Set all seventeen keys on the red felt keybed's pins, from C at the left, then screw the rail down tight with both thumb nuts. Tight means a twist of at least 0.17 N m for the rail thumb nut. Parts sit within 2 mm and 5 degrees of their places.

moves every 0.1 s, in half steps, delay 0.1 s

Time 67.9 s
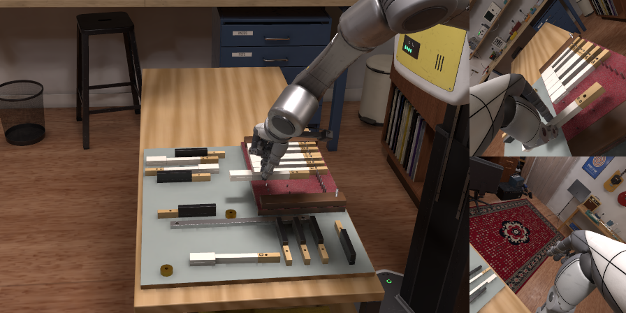C530 R477576613501600498408500460104t509490633i525612635m507613635r489613631e520574691 L526679541480598500515503401001t517462634i517438635m507452568r489453560e571556483

L561508564t500488496e466482584
L540516539t500488496e476506549
L521522517t500488496e481520522
L509516505t500488496e489518505
Lt500488496e496510497
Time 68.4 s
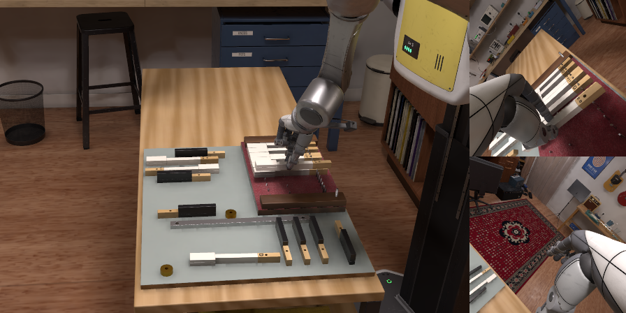C530 R477575614501600498408500460104t509490633i525612635m507613635r489613631e519574691 L539682556481598501515504401001t517462634i517438635m507452568r489453560e562551503

Lt500488496
Lt500488496
Lt500488496
L502504499503500501500t500488496
L502510499504500500500t500488496
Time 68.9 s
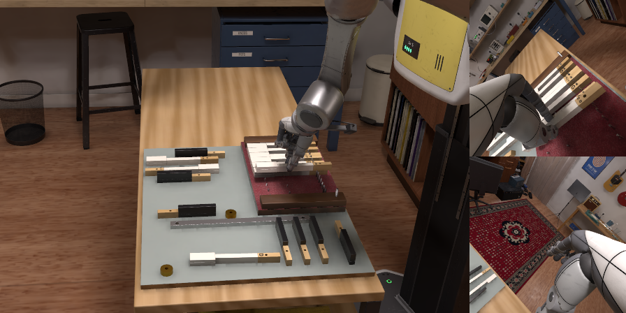C530 R477576614501600498408500460104t509490633i525612635m507613635r489613631e520574691 L539683556481598501515504401001t517462634i517438635m507452568r489453560e562552503

L502510499t500488496
L502506499502500499500t500488496i502513495
L503508501t500488496
L503510501502500499500t500488496
L501508502501502497500t500488496
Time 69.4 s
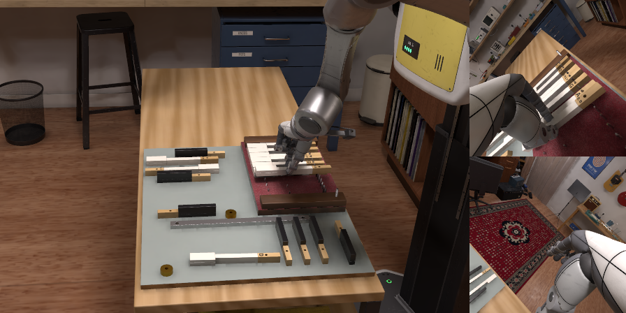C530 R477576613501600498408500460104t509490633i525612635m507613635r489613631e520574691 L539686556482598503515506401001t517462634i517439635m507452568r489453560e561556501

L500506500501504493500t500488497i502512496
L500506500502502490500t500488497
L501506497502500490500t500487496
L501504497501500493500t500487496
L502500499t500487496
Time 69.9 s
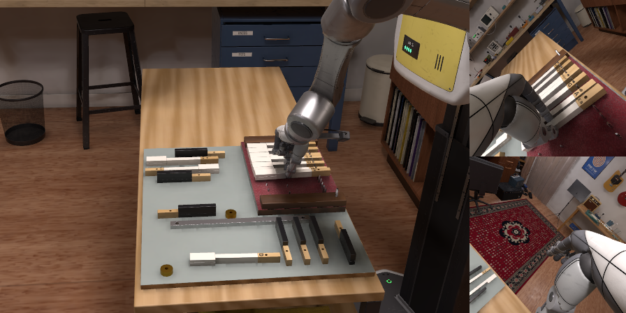C530 R477576613501600498408500460104t509490633i525612635m507613635r489613631e520574691 L539688557488599505514506401001t516462634i517439635m507452568r489453560e561560496

Lt500488496
Lt500488496
Lt500491497i502509497
Lt500497499i501503499
Lt500501500i500499500
hold
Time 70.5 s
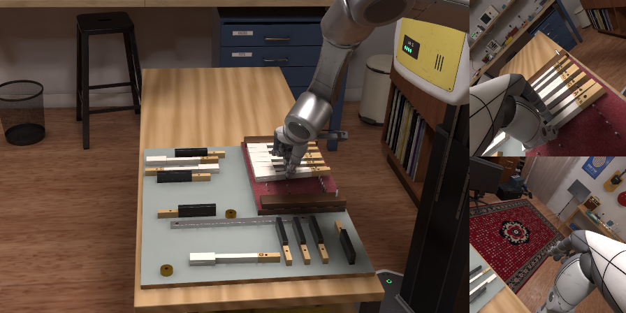C530 R477576613501600498408500460104t509490633i525612635m507613635r489613631e520574691 L539689557490599505514506401001t516462634i518438636m507452568r489453560e562561495

Lt500501500i499499500
Lt500501500
Lt499503500i499497500
hold
Li500497500m500501503r500502503
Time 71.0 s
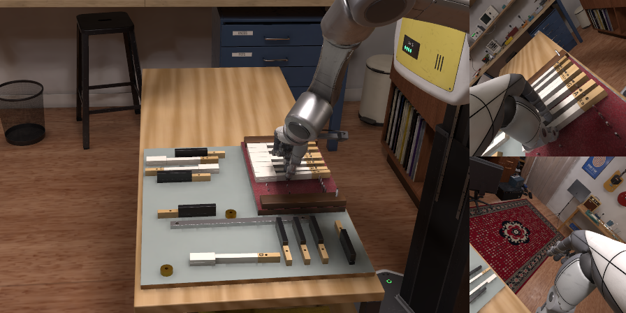C530 R477576613501600498408500460104t509490633i525612635m507613635r489613631e520574691 L539689557490599505514506401005t516465634i517436636m507452568r489453560e562561495

Li500497500m500502503
Lm500501503r500501503
L502494499i499496500m500500505r500501504
L502486499t500499500i499498500m499500510r500502508
L496470502499500503500t500495499i500505499m499500508
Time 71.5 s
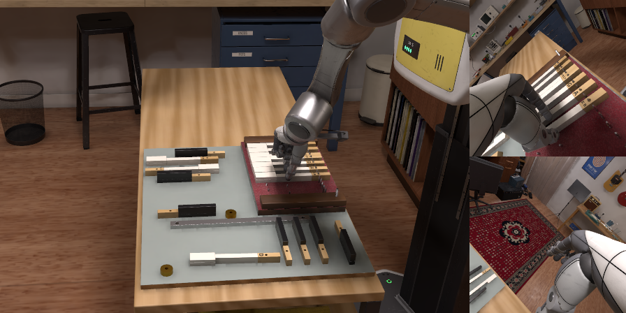C530 R477576613501600498408500460104t509490633i525612635m507613635r489613631e520574691 L539688556490599505514506401007t516467634i517433635m507453572r489455564e562561495

L485460505498500505500t501490498i502511498m500500502r500500502
L454466510498500514500t500499500i500500501m500499502r500500502
L423480516495500522500i499497501
L407492519493500528500t499505501i499495501m500500502e477498559
L400498522492500530500e474506567
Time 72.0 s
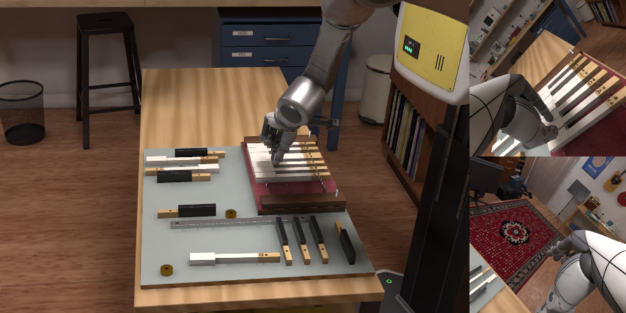C530 R477575613501600498408500460104t509490633i525612635m507613635r489613631e520574691 L528681559480598502513505401002t516463634i517435636m507453580r489457571e562554501

L400502522493498532500e473514570
L399500520493498532500e474520572
L401500520493498532500
L405502520492500530500
L417508516493500528500
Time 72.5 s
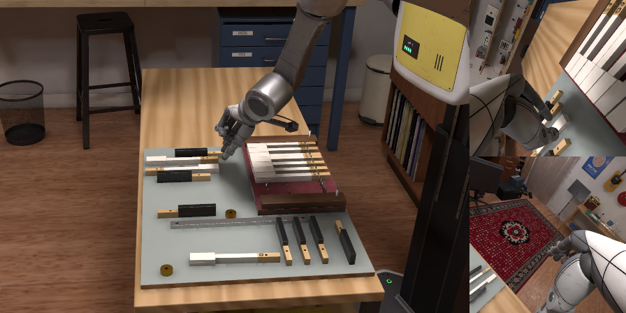C530 R477576613501600498408500460104t509490633i525612635m507613635r489613631e519574691 L498681565454589496513502401005t516465634i517434635m507453580r489457572e555557519

L435516512495498522500
L463522506498498514500
L487522501
L501514497
hold
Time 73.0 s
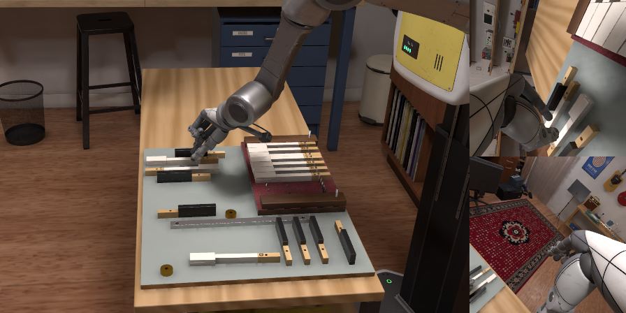C530 R477576614501600498408500460104t509490633i525612635m507613635r489613631e519574691 L483685568442581493513501401005t516465634i517434635m507453580r489457572e552565529

hold
hold
hold
hold
hold
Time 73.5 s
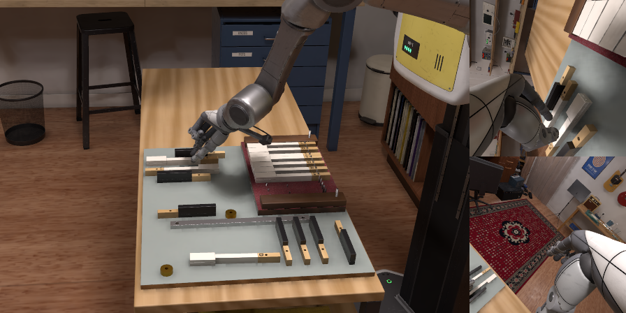C530 R477576614501600498408500460104t509490633i525612635m507613635r489613631e520574691 L483686567441581493513501401005t516465634i517434635m507453580r489457572e551566529

L501498497
hold
hold
hold
L502512499e496524482
L502524499500502500500e494540468
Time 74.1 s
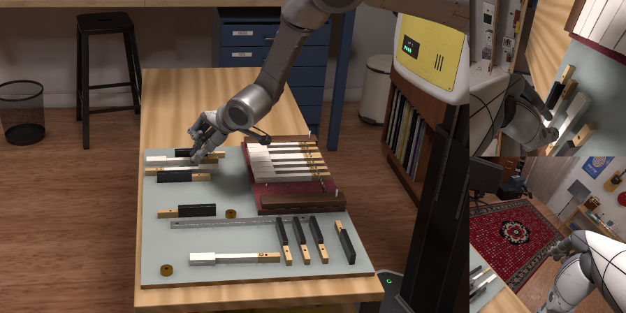C530 R477576613501600498408500460104t509490633i525612635m507613635r489613631e519574691 L483686567441581493513501401005t516465634i517434635m507453580r489457572e551566529

L502530499e494542477
L502528499e495534494
L504522500e495530498
L504514500501500502500t500498500i500501500e497520499
Lt501495500i501504500
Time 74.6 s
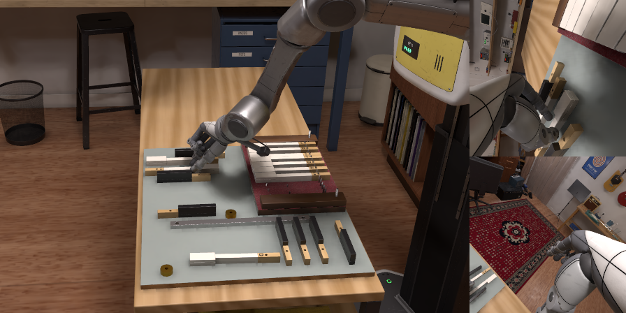C530 R477576613501600498408500460104t509490633i525612635m507613635r489613631e519574691 L482694567441581493513501401005t516465634i517434635m507453580r489457572e550574525

hold
L502498499t501495500i501505500
L502500499t500497499i500503499
Lt501493497i501508497m500500498r500500498
Lt501488495i501512495m500500496r500500497
Lt501488496r500500497
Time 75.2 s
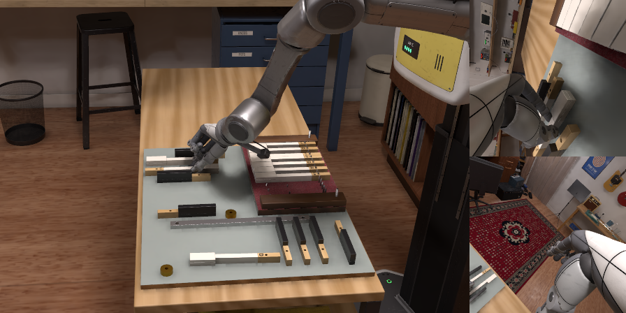C530 R477576613501600498408500460104t509490633i525612635m507613635r489613631e519574691 L482695567441580493513501401000t517462634i517437635m507453579r489457571e550575526

Lt501488496m500500497r500500497
Lt501488496i502511496m500500497r500500497e499502512
Lt501488496m500500497r500500497e499500521
L504496500t501488496m500500497r500500497e499498522
L502490499t501488496m500500497r500499497e499496518
L502478499t501488496m500500497r500499497e502488504
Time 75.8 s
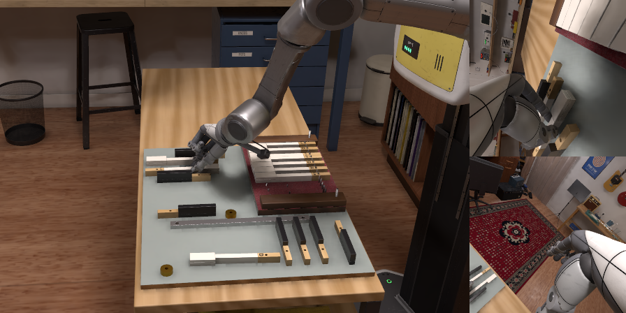C530 R477576613501600498408500460104t509490633i525612635m507613635r489613631e519574691 L482695567441580493513501401000t517461634i517438635m507453574r490457565e550574530

L502454499t501488496m500500497r500499497
L507438497500506500500t501488496m500500497
L519436493500526500500t501488496m500499497r500499498
L529448491502540499500t501488496
L525470486502536499500t501488496r499498499
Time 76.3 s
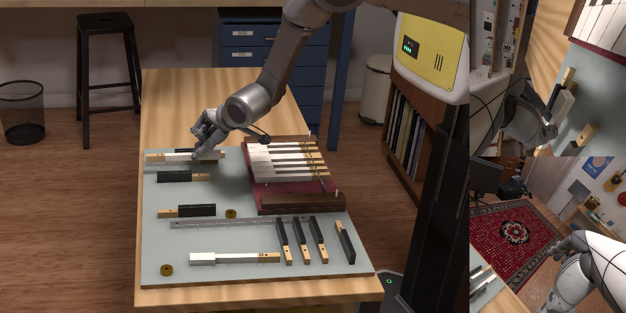C530 R477576614501600498408500460104t509490633i525612635m507613635r489613631e519574691 L484683567440580498504501400000t517461634i517438635m507452569r489455561e552564524

L516490488502528499500t501488497e519560381
L512496492500524500500t501488497
L509494491502520504500t501488496e520566416
L518500492504520503500t501488496e508542461
L526504494502522499500t501488496e495496513
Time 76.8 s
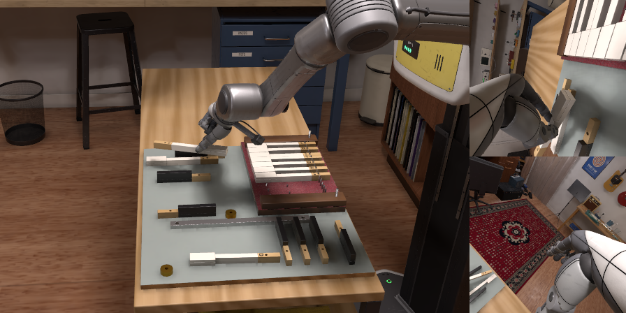C530 R477576613501600498408500460104t509490633i525612635m507613635r489613631e520574691 L486678565442580513478500402000t517461634i517438635m507452568r488453560e558575495

L530504493502536499500t501488496i502512496e480464562
L533500487502556499500t501488496e473464585
L540498481500568500500t501488496e476486575
L541500479499572498500t501489496e482518546
L541500479501574497500t501489497e485546520
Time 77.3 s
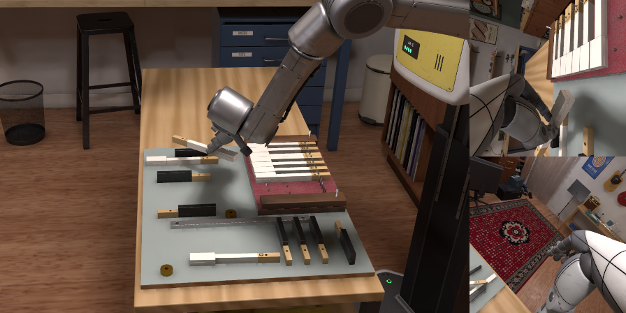C530 R477576614501600498408500460104t509490633i525612635m507613635r489613631e520574691 L494679564451580536441501419000t517461634i518437635m507452568r488453560e555569506

L541504479500574496500t501489497e487560515
L540504477498572496500t501488496e486558522
L540502481499572498500t501488496e486554531
L538500487499572498500t501488496e486554537
L539502489499572498500t501488496e485554544
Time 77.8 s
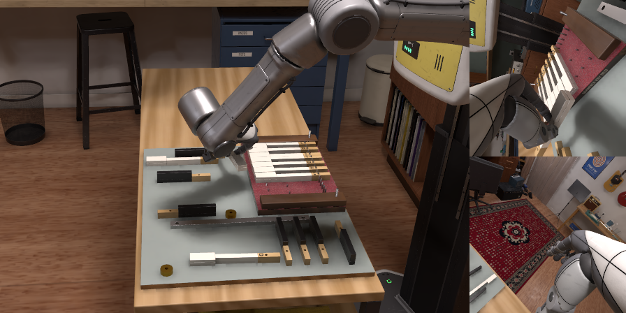C530 R477576613501600498408500460104t509490633i525612635m507613635r489613631e520574691 L504679560485580558404501473000t517461634i518438635m507452568r488453560e552580511

L538502487499572498500t501488496e486548551
L539500489497572499500t501488496e487540552
Re496506497 L538498491497574499500t501488496
L538498491497572499500t501488496e492518550
L540498492497572499500t501488496e495516533
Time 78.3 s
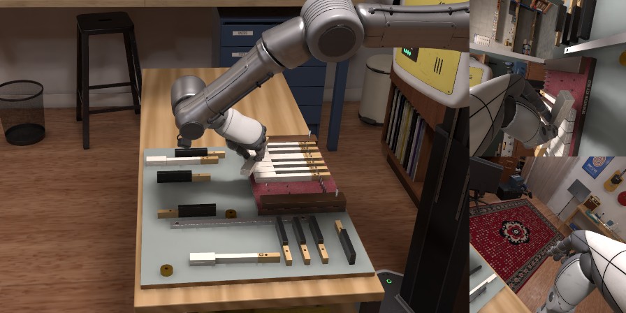C530 R477576613501600498408500460104t509490633i525612635m507613635r489613631e519575691 L516679558525580554408502539000t517461634i518438635m507452568r488453560e549586522

L542502491499572498500t501488496e497514528
L540498490499572498500t501488496e498506523
L540500492497572499500t501488496e499502516
L540502495497568499500t501488496e498500519
L536506497497560499500t501488496e498494525
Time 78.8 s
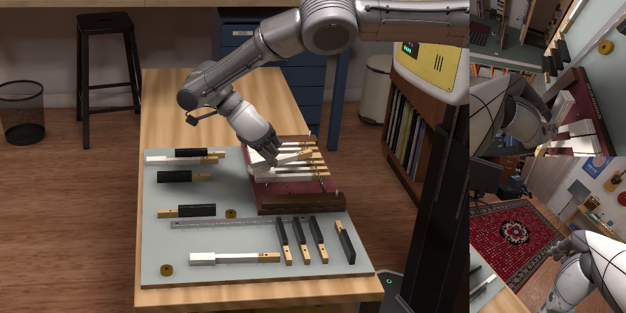C530 R477575613501600498408500460104t509490633i525612635m507613635r489613631e519574691 L527679556553580527452502588000t517461634i518438635m507452568r488453560e549585527

L528514498498544501500t501488496e499500521
L518522501500526500500t501488496e498518514
L508518498500512500500t501488496e499520507
L504508498t501488496
Lt501488496
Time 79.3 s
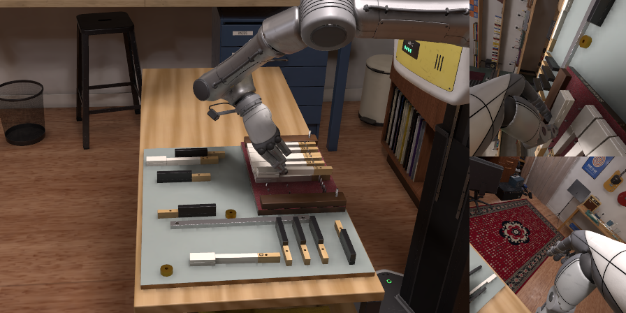C530 R477576614501600498408500460104t509490633i525612635m507613635r489613631e519574691 L534683555559580506485503599000t517461634i518438635m507452568r488453560e549585530

Lt501488496
Lt501488496
Lt501488496
L502498499499500498500t501488496
L502502499501500493500t501488496
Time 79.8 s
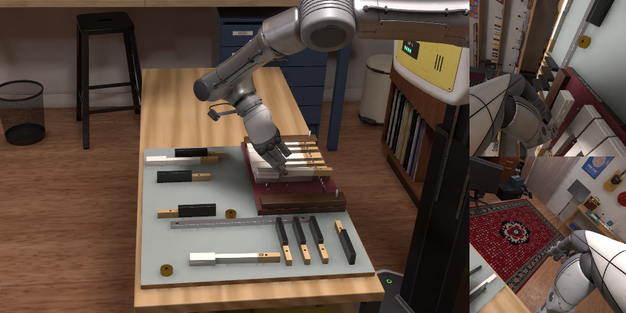C530 R477576613501600498408500460104t509490633i525612635m507613635r489613631e519574691 L534684555559580506485503599000t517461634i518438635m507452568r488453560e549585531

L503506501503500492500t501488496
L504508503502500495500t501488496
L503508501t501488496
L502510499499500498500t501488496
L502510499501500497500t501488496
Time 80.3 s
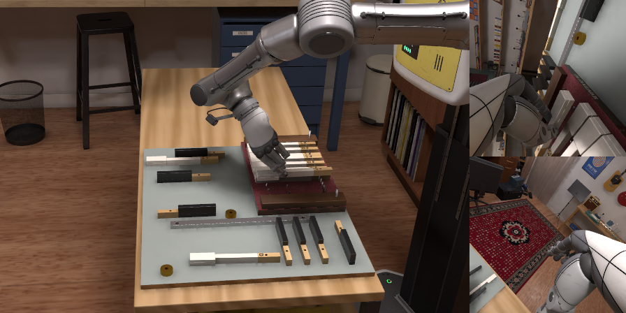C530 R477576613501600498408500460104t509490633i525612635m507613635r489613631e519574691 L534685556563577507485503599000t517461634i518438635m507452568r488453560e548589532

L503510501502502495500t501488496
L501508502501504493500t501488496
L501506502501502493500t501488496
L502506499501500493500t501488496e502534504
Lt501488496
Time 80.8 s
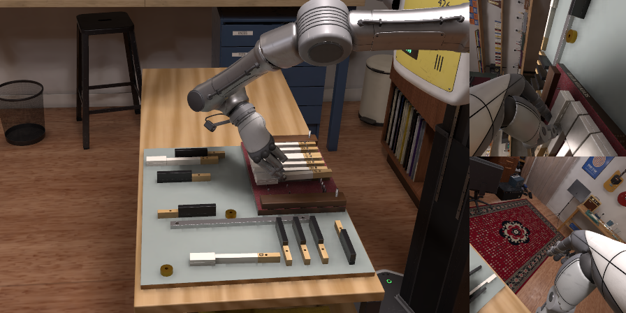C530 R477576613501600498408500460104t509490633i525612635m507613635r489613631e519574691 L534688556567574507487503599000t517461634i518438635m507452568r488453560e548595534

Lt501489496
Lt501488496
Lt501488496
L504500498t501488496
L505498497t501488496
L505494497497500504500t501488496
Lt501490497i501510497
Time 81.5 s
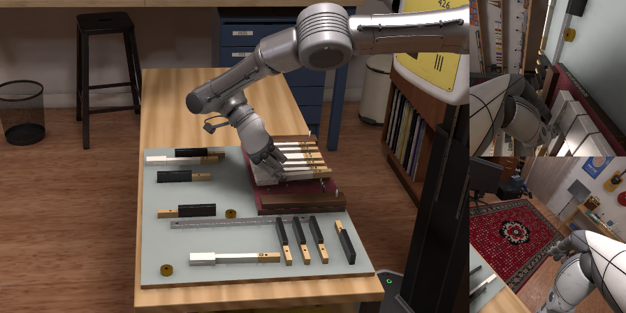C530 R477576613501600498408500460104t509490633i525612635m507613635r489613631e519574691 L534688556569572507487503599000t517461634i518438635m507452568r488453560e549597533

L504498498t501490497
L503502496501500497500t501490497
L503504496502500495500t501489497i502511496e502528499
L504502498500498496500
Lt501488496i502512495
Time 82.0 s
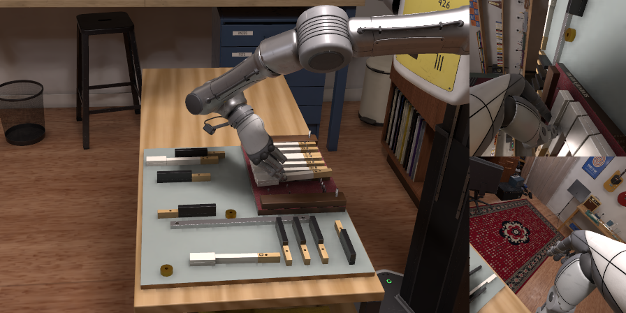C530 R477575613501600498408500460104t509490633i525612635m507613635r489613631e519574691 L534688556570571507487504599000t517461634i517438635m507452568r488453560e549598533

Lt501488496i502511496
Lt501488496
Lt501492498i501508498
Lt500498499i500503499
Lt500501500i499500500
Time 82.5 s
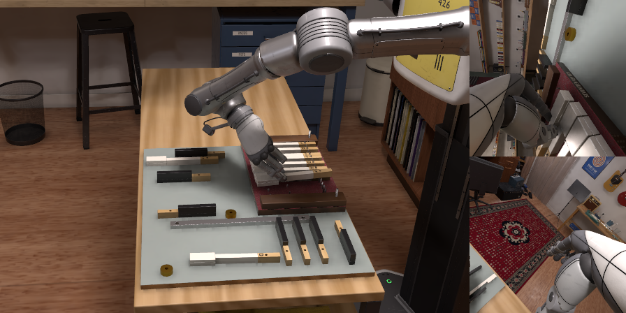C530 R477576614501600498408500460104t509490633i525612635m507613635r489613631e519574691 L534688556570571507486504599001t517461634i518437635m507452568r488453560e549599533

Lt500501500
Lt500501500i500500499
Lt500502500i500499499
Lt499503500i500498499
Lt499504501
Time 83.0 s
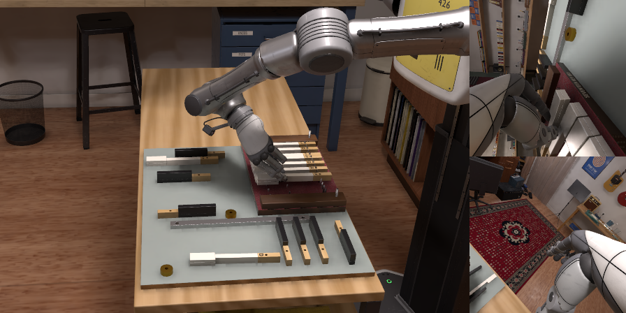C530 R477576613501600498408500460104t509490633i525612635m507613635r489613631e519574691 L534688555570571507486504599003t516462634i517435635m507452568r488453560e549599533

Lt499505501i500498500
L504494500t499506501
L504486498
L500472491500492500500m500500502r500501503
L497466479500478500500t500499500m500503505r501503506
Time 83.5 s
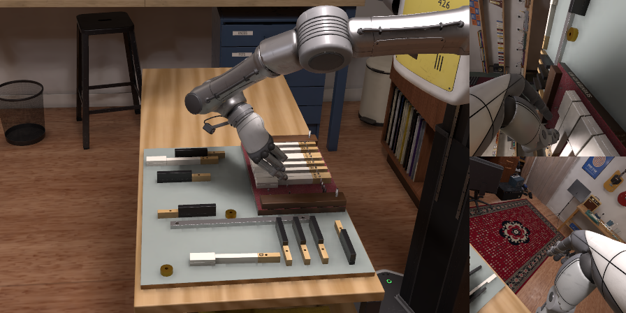C530 R477576613501600498408500460104t509490633i525612635m507613635r489613631e519574691 L534686555570571507485504599010t515468634i517433635m507452568r488453560e549597532

L493474461501458502500t500499500i499499501m500501507r501503507
L487484444501442502500m500500504r500502507
L486490436499432503500m500500503r500500505
L488494437500430504500m499500502
L489496439498430505500r500500502
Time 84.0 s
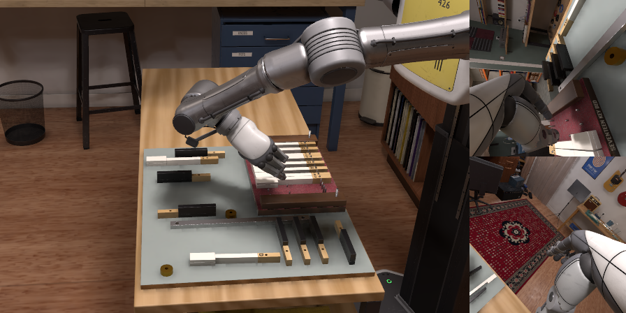C530 R477576613501600498408500460104t509490633i525612635m507613635r489613631e519574691 L529681544557573538441504581009t516467634i516431636m507454575r489456570e551597514

L491496442495430504500m500500502e527510417
L492498444494432505500m500500502
L492496444492432506500m500500502
L491496447489432505500m500500502
L490496450488432503500m500500502
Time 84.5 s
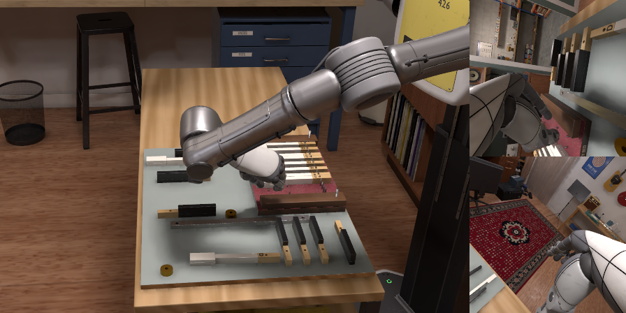C530 R477576613501600498408500460104t509490633i525612635m507613635r489613631e519574691 L523681529520579559404503528009t516467634i516431636m507454578r489457571e560597489

L490496450486432502500m500499502
L490496450485432500500e541484441
L489496452484432499500
L488496455482434495500
L486496456483434492500
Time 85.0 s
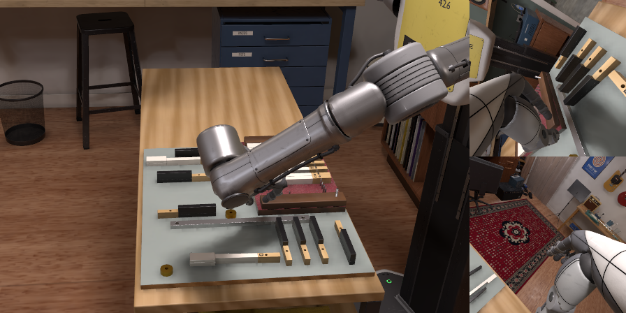C530 R477576613501600498408500460104t509490633i525612635m507613635r489613631e520574691 L517681514484587547407503464009t516467634i516432636m507453580r489457571e572592471

L484496457482434491500
L484496457482434486500
L482494457483436483500
L481496458485436483500e506484495
L480498456488436479500
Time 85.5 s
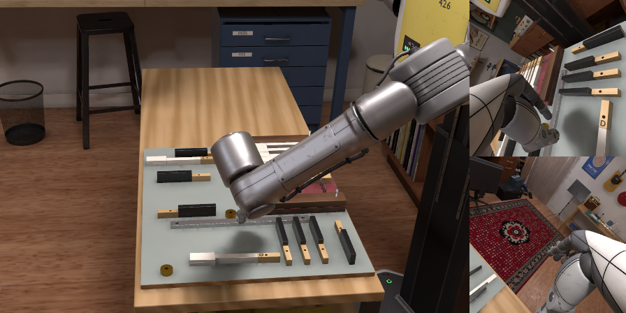C530 R477575613501600498408500460104t509490633i525612635m507613635r489613631e519574691 L513681500476596517446502416009t516467634i516432636m507453580r489457571e580587463

L477500456491438476500
L477504456493440475500
L480508461494446477500e492524506
Re498500496 L485512467497454479500e493532503
L491518480499470487500
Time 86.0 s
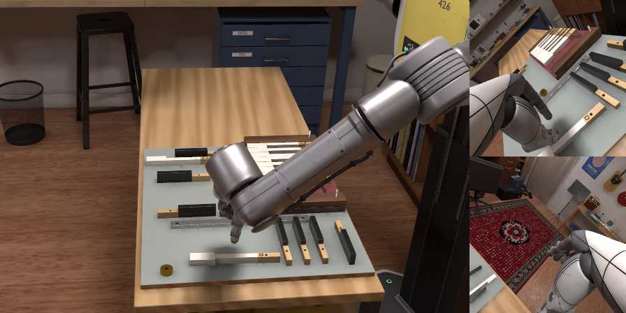C530 R477576613501600498408500460104t509490633i525612635m507613635r489613631e519575691 L508682487495600502499501400009t516467634i516432636m507453580r489457571e580587463

L497520488500486496500
L503516496
hold
hold
hold
hold
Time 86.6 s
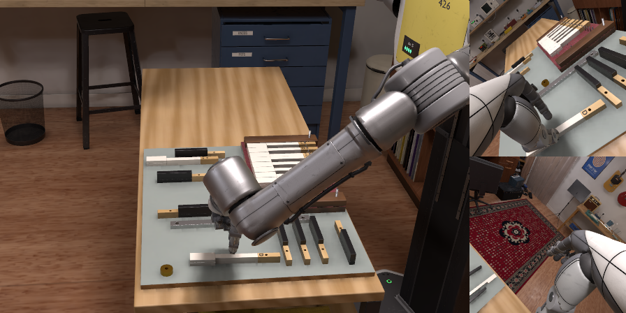C530 R477576613501600498408500460104t509490633i525612635m507613635r489613631e520574691 L507686485499600501509502400009t516467634i516432636m507453580r489457571e579592463

hold
hold
L504500503
hold
L504498500
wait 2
L503506501
L504518503498500501500
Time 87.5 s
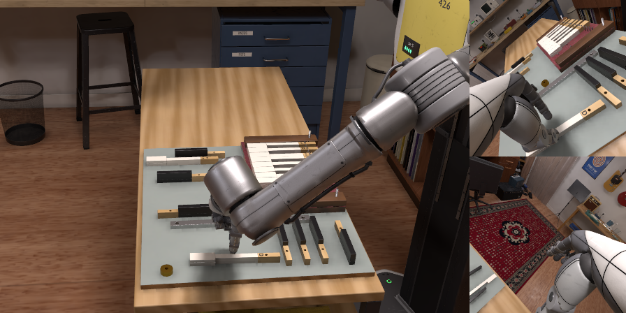C530 R477575613501600498408500460104t509490633i525612635m507613635r489613631e520574691 L507686485499600501509502400009t516467634i516432636m507453580r489457571e579591463

L504528503
L503530501
L502524499500500500500
L504518500t500499500i500502500
L504508500t501496500i501505500
